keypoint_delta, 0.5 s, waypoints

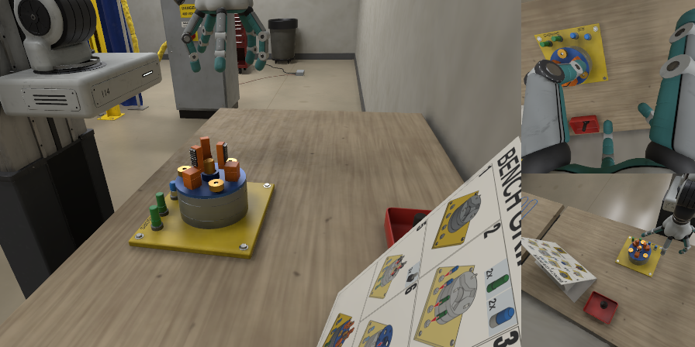R -67 122 716, 0 100 0, 96 0 28, 109, tips 0 -63 147, 113 -37 129, 36 50 147, -37 51 146, -113 -36 129. Base. Camera 392, -2 46 89, 100 4 0

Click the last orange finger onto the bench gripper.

done
